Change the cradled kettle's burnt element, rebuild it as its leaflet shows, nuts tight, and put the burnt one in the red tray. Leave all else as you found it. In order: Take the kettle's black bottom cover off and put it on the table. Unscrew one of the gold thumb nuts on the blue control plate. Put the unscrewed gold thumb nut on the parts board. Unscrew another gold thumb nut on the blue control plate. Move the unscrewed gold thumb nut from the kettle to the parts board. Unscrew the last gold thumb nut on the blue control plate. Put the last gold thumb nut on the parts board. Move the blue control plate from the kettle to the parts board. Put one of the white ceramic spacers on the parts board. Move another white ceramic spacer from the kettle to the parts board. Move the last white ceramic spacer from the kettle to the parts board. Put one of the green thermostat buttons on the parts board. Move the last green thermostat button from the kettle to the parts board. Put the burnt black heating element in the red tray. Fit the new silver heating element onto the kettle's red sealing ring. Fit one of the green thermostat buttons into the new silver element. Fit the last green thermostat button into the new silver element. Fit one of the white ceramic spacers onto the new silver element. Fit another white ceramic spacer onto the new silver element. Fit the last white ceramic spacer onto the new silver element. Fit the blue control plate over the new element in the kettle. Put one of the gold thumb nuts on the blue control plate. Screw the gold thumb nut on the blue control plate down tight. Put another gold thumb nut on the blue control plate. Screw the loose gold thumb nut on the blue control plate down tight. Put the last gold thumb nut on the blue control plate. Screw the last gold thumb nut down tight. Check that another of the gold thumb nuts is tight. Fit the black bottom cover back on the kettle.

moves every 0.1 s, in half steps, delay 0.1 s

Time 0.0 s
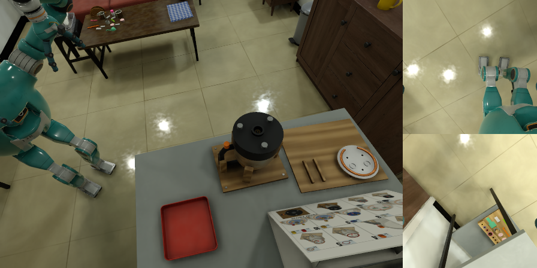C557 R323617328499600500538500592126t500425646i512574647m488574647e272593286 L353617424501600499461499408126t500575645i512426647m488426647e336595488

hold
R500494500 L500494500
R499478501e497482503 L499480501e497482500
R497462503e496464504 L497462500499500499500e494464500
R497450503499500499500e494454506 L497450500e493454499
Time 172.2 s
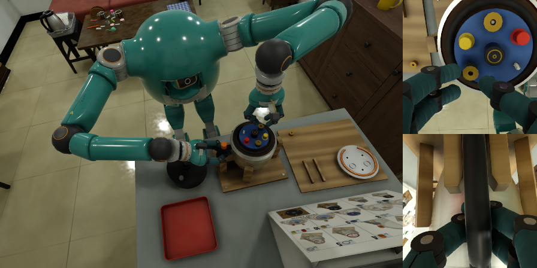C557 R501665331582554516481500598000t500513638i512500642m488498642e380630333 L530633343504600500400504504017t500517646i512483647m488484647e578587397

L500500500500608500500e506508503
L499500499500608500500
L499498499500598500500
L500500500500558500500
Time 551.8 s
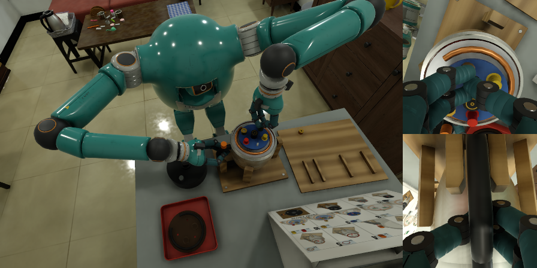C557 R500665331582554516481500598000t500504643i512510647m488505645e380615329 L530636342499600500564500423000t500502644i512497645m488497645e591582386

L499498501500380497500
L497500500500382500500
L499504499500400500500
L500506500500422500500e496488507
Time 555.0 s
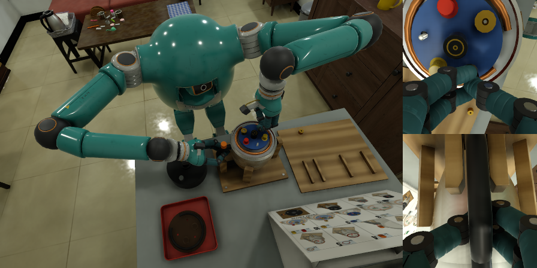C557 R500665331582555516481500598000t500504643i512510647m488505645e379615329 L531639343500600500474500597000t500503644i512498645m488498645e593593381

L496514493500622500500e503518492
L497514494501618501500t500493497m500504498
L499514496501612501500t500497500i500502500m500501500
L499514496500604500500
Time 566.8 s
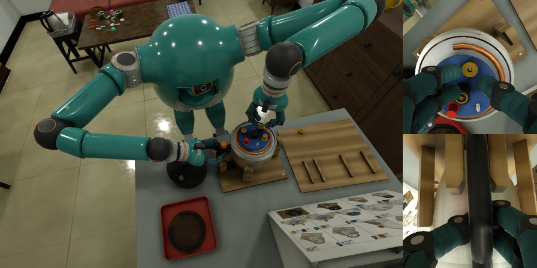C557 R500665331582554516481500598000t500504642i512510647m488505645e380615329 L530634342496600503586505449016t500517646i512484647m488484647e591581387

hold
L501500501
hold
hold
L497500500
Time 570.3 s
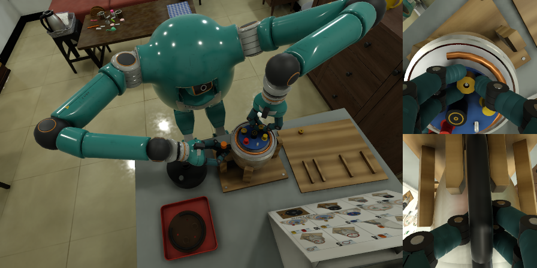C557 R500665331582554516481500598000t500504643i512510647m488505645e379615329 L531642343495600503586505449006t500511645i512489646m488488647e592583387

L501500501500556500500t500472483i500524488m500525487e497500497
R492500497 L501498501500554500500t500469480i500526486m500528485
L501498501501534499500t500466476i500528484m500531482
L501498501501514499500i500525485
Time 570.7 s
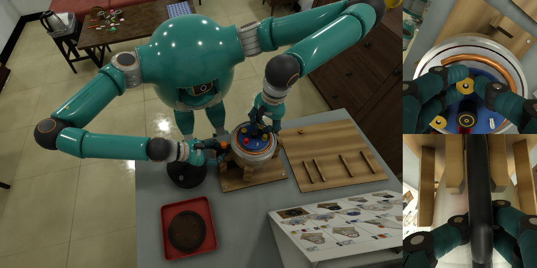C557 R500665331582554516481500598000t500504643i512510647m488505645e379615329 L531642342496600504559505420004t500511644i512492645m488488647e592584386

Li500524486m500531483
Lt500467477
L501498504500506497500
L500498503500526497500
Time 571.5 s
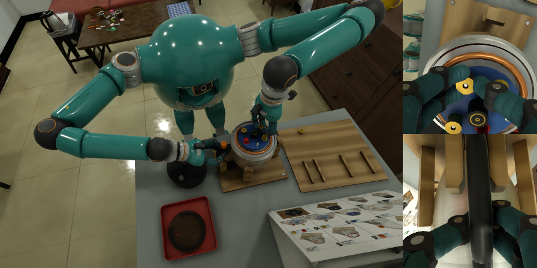C557 R500665331582554516481500598000t500504642i512510647m488505645e379615329 L531642342497600505528505404003t500510644i512492645m488488647e592586384

L500498500500514497500
hold
L501498501
L501498501500506500500
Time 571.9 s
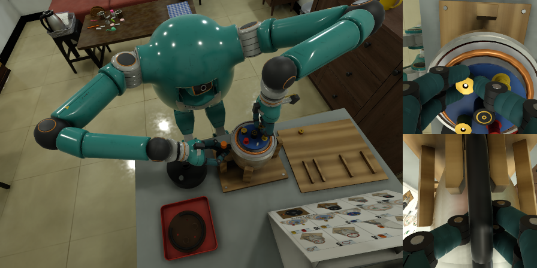C557 R500665331582554516481500598000t500504642i512510647m488505645e379615329 L531642342498600505518505402003t500510644i512492645m488488647e592586383

L499498501500526500500
L497498500499544499500e494498494
L497498500500534497500
hold
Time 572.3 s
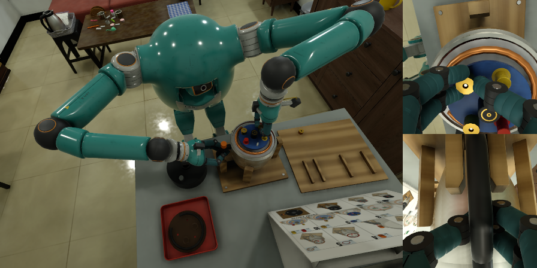C557 R500665331582554516481500598000t500504642i512510647m488505645e379615329 L530642342499600505499505400003t500510644i512491645m488488647e591586383

hold
L499498501499504499500
Lt500474484i500519490m500524487
Lt500491496i500507497m500509497
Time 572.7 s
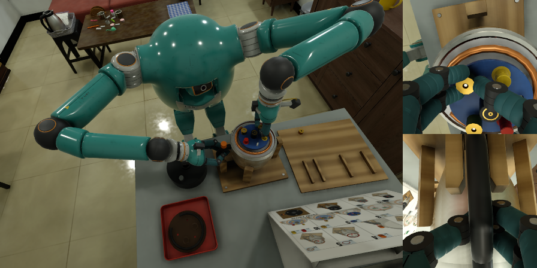C557 R500665331582554516481500598000t500504642i512510647m488505645e379615329 L530642342500600505497505400004t500510644i512491645m488488647e591586383

Lt500501500i500499500m500499500
L500498500500502500500t500502500i500498500m500498500
Lt500502500i500497500m500497500
hold
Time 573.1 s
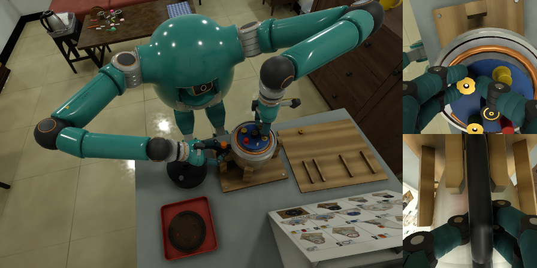C557 R500665331582554516481500598000t500504642i512510647m488505645e379615329 L531642342500600505496505400009t500513644i512489646m488484647e591586383

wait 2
Lm500501499
L499494499t500501499
L499488499
L497482500t500501499
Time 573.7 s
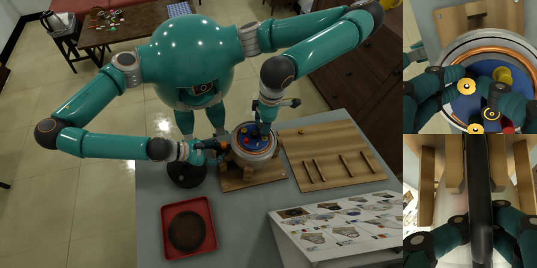C557 R500665331582554516481500598000t500504642i512510647m488505645e379615329 L531641342500600505496505400012t500514644i512487646m488483647e591586383

L497478500500494500500
L497482500500460500500t500500501i500498500m500499500
L499486499500424500500t500501501i500497500m500499500
L499486499501408499500t500502501e500482514
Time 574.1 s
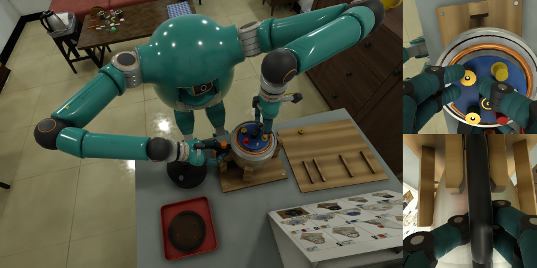C557 R500665331582554516481500598000t500504642i512510647m488505645e379615329 L530637342499600505516505401012t500515644i512487646m488484646e591584384

L497486500501404499500t500502501i500498501e498480516
L494490503500404497500t500502501e498482516
L493494504499412499500e500486514
L496496501500444500500
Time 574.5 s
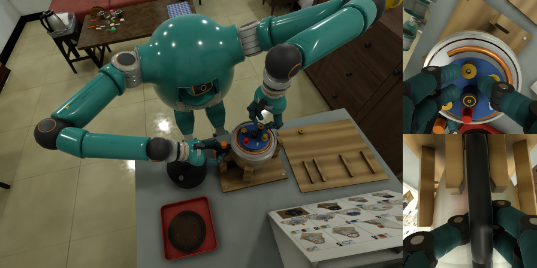C557 R500665331582554516481500598000t500504642i512510647m488505645e379615329 L530635342496600504571505430016t500517645i512484647m488483646e590581387

hold
hold
hold
L501514501
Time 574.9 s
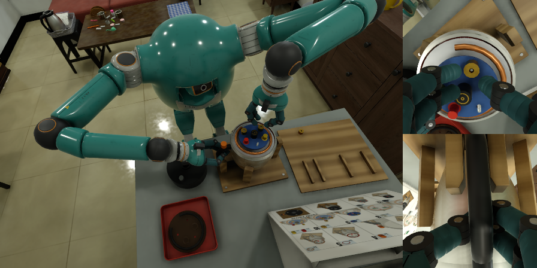C557 R500665331582554516481500598000t500504642i512510647m488505645e379615329 L530634343495600503586505449016t500517645i512484647m488483646e591580388

L506528503
L506534503
L500532500
L499520499
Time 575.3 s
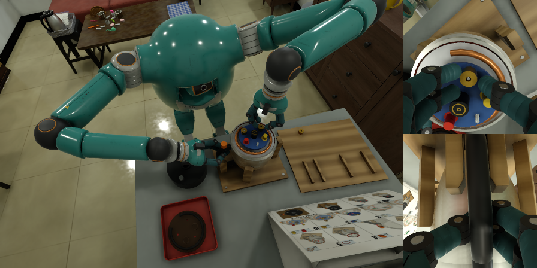C557 R500665331582554516481500598000t500504642i512510647m488505645e379615329 L531639343495600503586505449016t500517645i512484647m488483646e592582388

hold
hold
Lt500497500i500505500m500504500
Lt500496500
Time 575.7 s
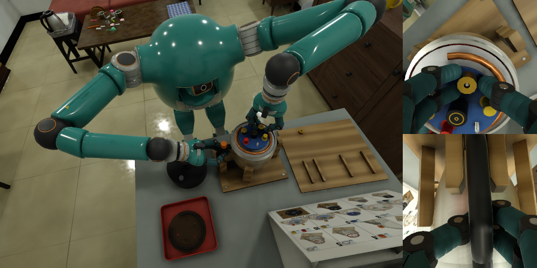C557 R500665331582554516481500598000t500504642i512510647m488505645e379615329 L531642343495600503586505449016t500517645i512484647m488483646e592583387

Li500506500m500505500
Lt500496501i500506500m500499500
Lt500498499i500503499m500502499
Lt500493497i500506497m500507498
Lt500488494i500510495m500512496
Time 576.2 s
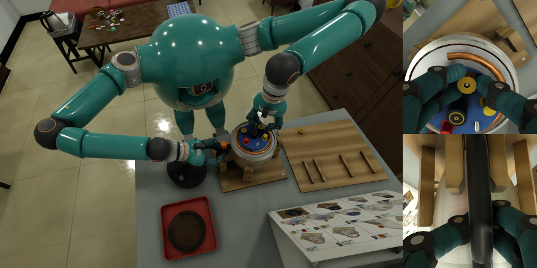C557 R500665331582554516481500598000t500504642i512510647m488505645e379615329 L531641343495600503586505449010t500514646i512488647m488485647e592583388

Lt500491496i500508496m500508497
Lt500490496i500508497m500508497
hold
Li500508497
Lt500492497i500506498m500507498
Lt500497499i500502499m500502499
Lt500501500i500499500m500499500
Lt500502500i500498500m500498500
Lt500503500i500497500m500497500
Lt500503500
Lm500498500
Lt500502500m500499500
hold
L499498499m500501500
L497498497t500501500
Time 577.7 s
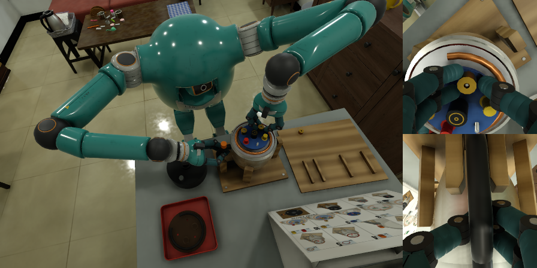C557 R500665331582554516481500598000t500504642i512510647m488505645e379615329 L531642343495600503586505449016t500517645i512486647m488483647e592583388

Li500498500
L497502500
Lt500499500
Lt500500501m500499500
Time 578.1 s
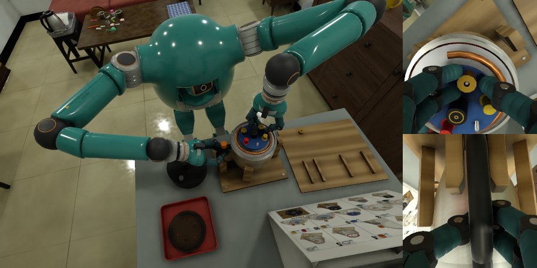C557 R500665331582554516481500598000t500504642i512510647m488505645e379615329 L531642343495600503586505449017t500518645i512484647m488484647e592583387

Lt500497501i500505500m500504500
Lt500496501i500506500m500505500
Lt500495500m500505500
Lt500494500i500501500m500501500
Lt500497499i500503499m500503499
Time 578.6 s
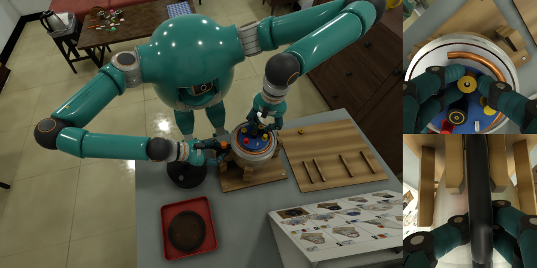C557 R500665331582554516481500598000t500504642i512510647m488505645e379615329 L531641343495600502586505449010t500514646i512487648m488486647e592583387

Lt500492496i500508497m500507497
Lt500487493i500513494m500512495
Lt500485493i500514494m500513495
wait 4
Lt500477487i500519491m500518491
L499500499500502500500t500466478i500528485m500528485
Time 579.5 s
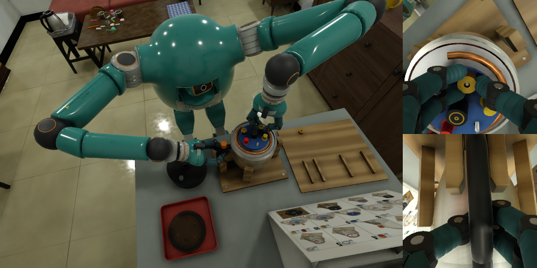C557 R500665331582554516481500598000t500504642i512510647m488505645e379615329 L531642343495600503586505449006t500512645i512489646m488489646e592583387

L500500500500520500500t500465476i500530483m500529484
L499500501500540500500
L499498501500550500500
L501498501500550500500
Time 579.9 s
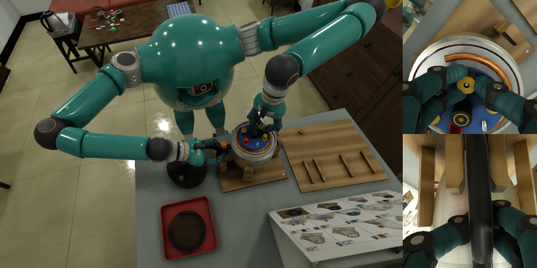C557 R500665331582554516481500598000t500504642i512510647m488505645e379615329 L531642343496600503575505434005t500511644i512489646m488490646e592583387

L500498503500532497500
Rt500505498 Li500532481
L501500504501504499500
hold
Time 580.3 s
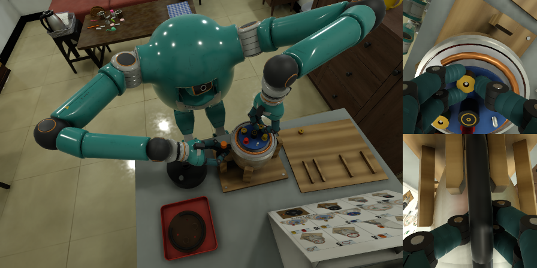C557 R500665331582554516481500598000t500504643i512511647m488505645e379615329 L531642342497600503562505421005t500511644i512488647m488490646e592584386

L501500504501506499500e499492504
L504500504501524499500
L504500504501542499500
L504500504500552497500
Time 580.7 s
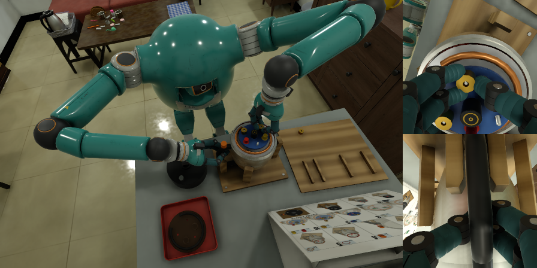C557 R500665331583554516481500598000t500504643i512511647m488505645e379615329 L531642342496600504552505415005t500511644i512487647m488491646e592584386

L504498501500550497500i500532482
L504498501501530499500
hold
hold
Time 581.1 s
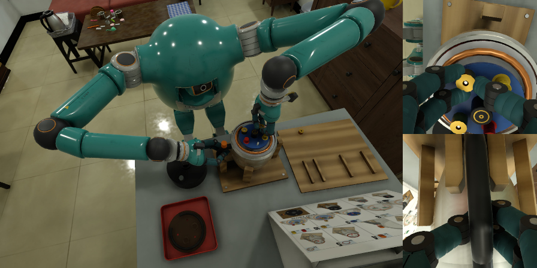C557 R500665331583554516481500598000t500504643i512511647m488505645e379615329 L530642342498600505528505404003t500510644i512487647m488494645e592585384

L504498501500502497500
L500498500t500474484i500526487m500518490
Lt500490496i500509497m500506497
Lt500501500i500499500m500499500
Lt500502500i500499500m500497500
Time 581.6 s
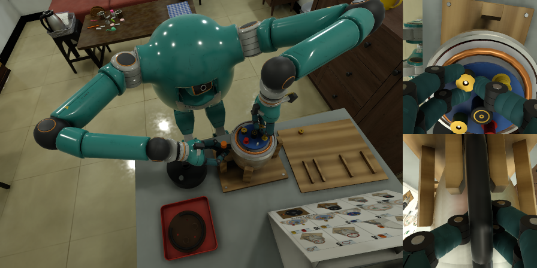C557 R499665331582554516481500598000t500504643i512511647m488505645e379615329 L530642342498600505527505404003t500510644i512486647m488494645e591585384

Lt500503500i500498500m500496500
hold
Lt500502500
Li500500499m500496501
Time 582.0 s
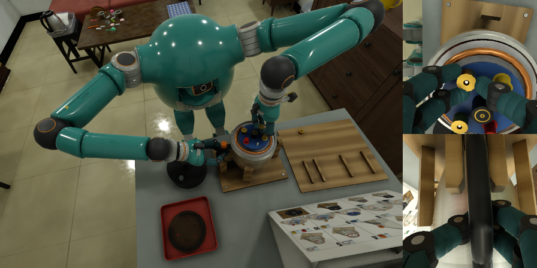C557 R499665331582554516481500598000t500504643i512511647m488505645e379615329 L530642342499600505527505404007t500512644i512483648m488493645e591585384

Lt500502500i500500499
L501494501t500503500m500495501
L501488501m500494501
L503480500
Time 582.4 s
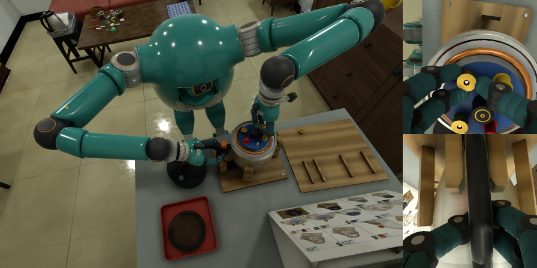C557 R499665331582554516481500598000t500504643i512511647m488505645e379615329 L530641342499600505527505404009t500513643i512483647m488492645e591585384

L503476500500494500500m500497500
L499478501500458500500t500499500i500499500m500497500
L497480500500420500500t500500501e498482516
L496482501500402500500t500501502i500500499m500498501e497478517
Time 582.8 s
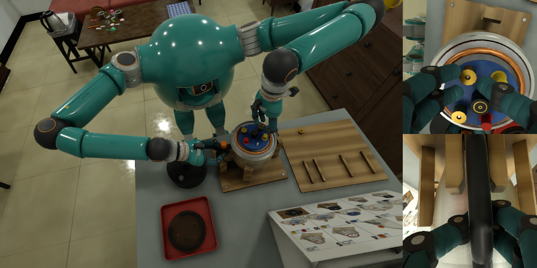C557 R499665331582554516481500598000t500504643i512511647m488505645e379615329 L530637343498600504547505412014t500515644i512483647m488486645e591582386

L494486503499406499500t500502502i500501500e497482514
L496494501501440499500m500499501e497488508
L497500500500478500500t500501500
Rt500505497 L499498499500496500500
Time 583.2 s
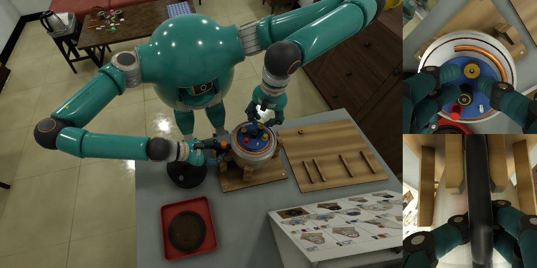C557 R499665331582554516481500598000t500504643i512511647m488505645e379615329 L530634343496600503585505448016t500517646i512483647m488484646e590579388

hold
hold
L523498512499520499500
L552496525499540499500
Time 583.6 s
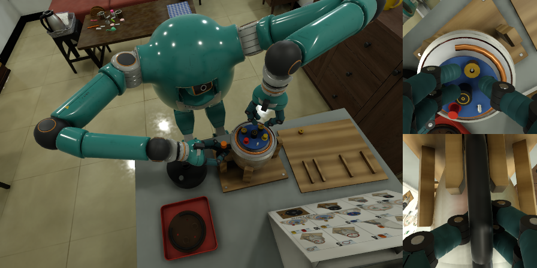C557 R499665331582554516481500598000t500504643i512511647m488505645e379615329 L530634343496600503586505450016t500517645i512483647m488484647e590579388

L583496539499546499500
L604498549499548499500
Rt500504498 L615498555499548499500
L617502556499546499500
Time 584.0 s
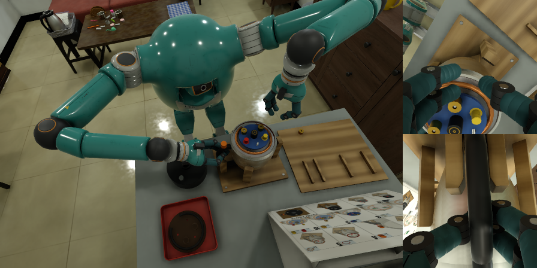C557 R499665331582554516481500598000t500504643i512511647m488505645e379615329 L547633351497600502566503425016t500517645i512483647m488484647e600586402

L611516553500546497500
L606536551500548497500
L586568539499548499500
L562600529499546499500
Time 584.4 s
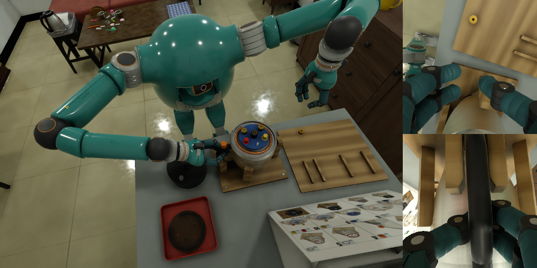C557 R499665331582554516481500598000t500504643i512511647m488505645e379615329 L571637363499600501536502407016t500517645i512484647m488484647e608597425

L532620516499544499500e504530547
L513624507499540499500
L501620501497524500500
L499614501
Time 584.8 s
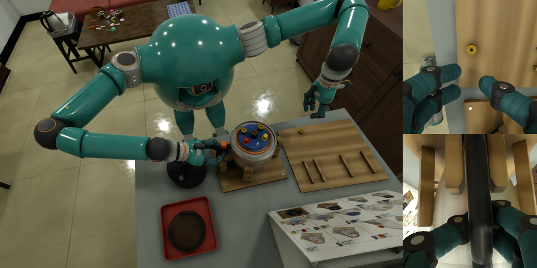C557 R499665331582554516481500598000t500504643i512511647m488505645e379615329 L581665367500600501502501400016t500517645i512484647m488484647e609604436

L499590501
L499560501499500499500
L499530501
hold
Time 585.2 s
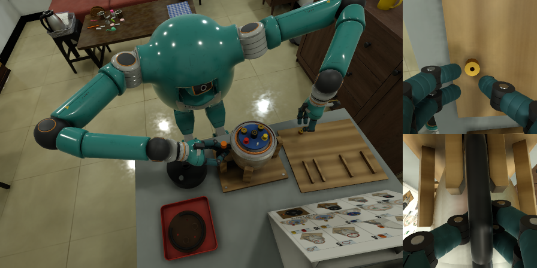C557 R499665331582554516481500598000t500504643i512511647m488505645e379615329 L581683367500600500500500400016t500517645i512484647m488484647e610604433

hold
L499498499
hold
hold
L499498499
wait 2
